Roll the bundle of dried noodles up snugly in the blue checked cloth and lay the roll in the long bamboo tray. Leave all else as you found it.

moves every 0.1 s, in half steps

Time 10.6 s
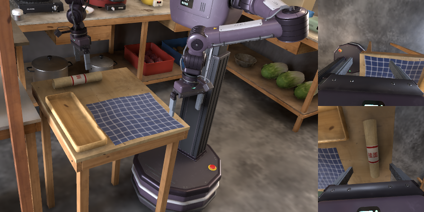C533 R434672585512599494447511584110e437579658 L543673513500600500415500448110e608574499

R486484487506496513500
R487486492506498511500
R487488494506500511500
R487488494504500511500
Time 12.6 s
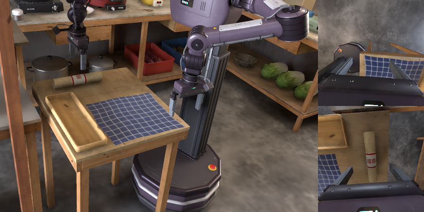C533 R429671582500600500444500583110e436576651 L543673513500600500415500448110e608573499

R504550501
R504560503
R504562503498500502474
R504558503
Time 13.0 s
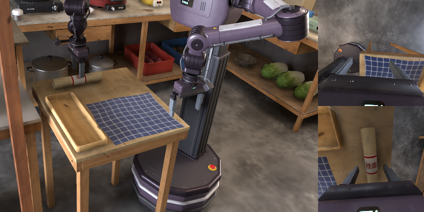C533 R429683583500600500445500584070e436581648 L543673513500600500415500448110e608573499

R502552502
R502540502
R502528500e499508480
R502514500
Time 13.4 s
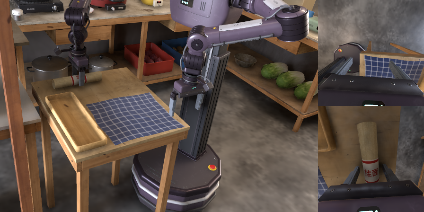C533 R429693583500600500445500584068e437584646 L543673513500600500415500448110e608574499

R502502500
hold
hold
R502498502502502500495
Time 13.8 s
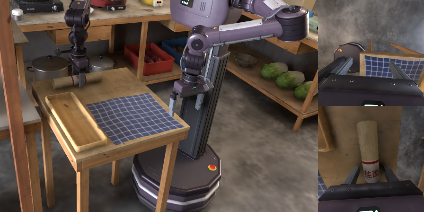C533 R429694583499600500445500584068e437584646 L543673513500600500415500448110e608574499

hold
R502498500500500500500
hold
R502498500
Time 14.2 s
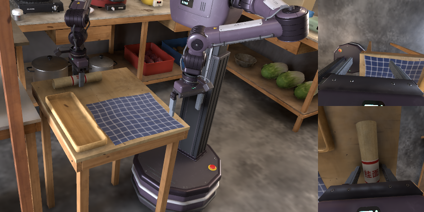C533 R429694583499600500446499584063e437584645 L543673513500600500415500448110e608574499

R502498500500500500495
hold
R502498500500500500495
hold
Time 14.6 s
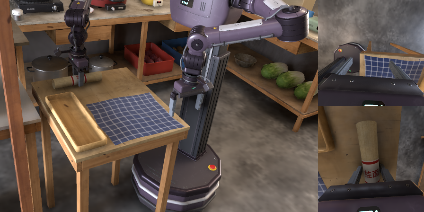C533 R429694583500600501446499584053e437584645 L543673513500600500415500448110e608574499

R502498500500500502495
hold
R502498502500500500495
hold
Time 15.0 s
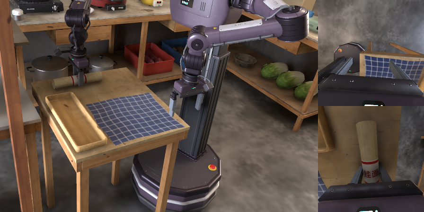C533 R429694583499600500446499584044e437584645 L543673513500600500415500448110e608574499

R502498500500500500495
hold
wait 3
R504486501500498500500
R506470499
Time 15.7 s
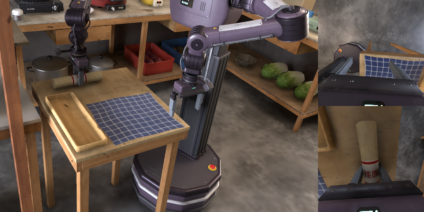C533 R430692582499600500445499583044e437584645 L543673513500600500415501448110e608574499

R511454498498496500500
R517446497498494500500
R521454494500488500500
R526468490500480498500
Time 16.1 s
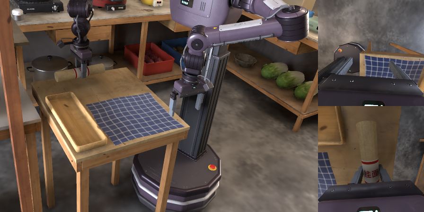C533 R433683581500600500439500579044e436581648 L543673513500600500415500448110e608574499

R535480484500472498500
R542488479500468500500
R547490474500468502500
R551488472500468500500e500496464
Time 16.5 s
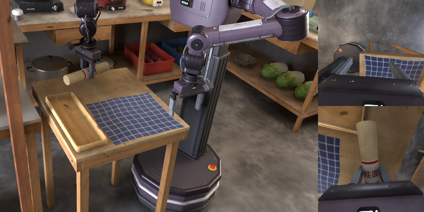C533 R442680576500600500422500563044e436580644 L543673513500600500415501448110e608574499

R556490471500468500500
R556492469500468500500
R558494468500468500500e503496450
R561494464500468500500
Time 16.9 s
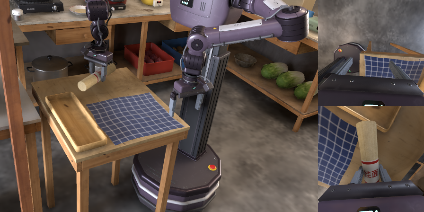C533 R454679569500600500409500541044e437579635 L543673513500600500415500448110e608574499

R559494464500468500500
R559494464500468500500
R557496463498468500500
R555496463498468500500
